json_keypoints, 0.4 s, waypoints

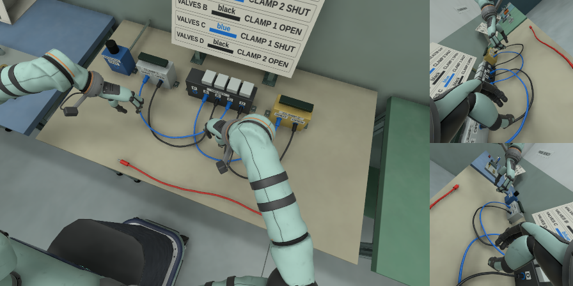R 553 -249 125, 1 0 -100, 52 85 0, 25, tips 13 21 104, 20 58 105, 5 58 105. L 558 24 125, 0 0 -100, -48 88 0, 25, tips 13 -20 104, 20 -58 105, 5 -58 106. Base. Camera 332 -325 687, 35 12 -93, 33 -94 0
{"right": {"points": [552.0, -249.5, 244.9, 540.8, -268.4, 124.8, 564.4, -230.1, 125.0], "thumb": [13.0, 20.5, 104.5], "index": [20.3, 58.0, 105.1], "middle": [5.4, 58.3, 104.9]}, "left": {"points": [557.7, 23.8, 245.3, 547.2, 43.8, 125.3, 568.9, 4.4, 125.3], "thumb": [13.0, -20.3, 104.3], "index": [20.2, -57.7, 105.1], "middle": [5.2, -58.1, 105.5]}, "base": [0.0, 0.0, 0.000]}

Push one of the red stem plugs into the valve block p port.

{"right": {"points": [484.2, -374.7, 234.3, 464.8, -387.8, 114.4, 502.0, -361.5, 114.2], "thumb": [12.8, 20.6, 104.5], "index": [19.4, 58.7, 104.9], "middle": [6.0, 58.6, 105.2]}, "left": {"points": [491.0, 23.5, 233.2, 472.9, 37.8, 113.2, 509.1, 9.9, 113.1], "thumb": [13.2, -20.1, 104.7], "index": [19.6, -57.3, 105.1], "middle": [5.2, -58.0, 105.6]}, "base": [-0.1, 0.3, 0.000]}
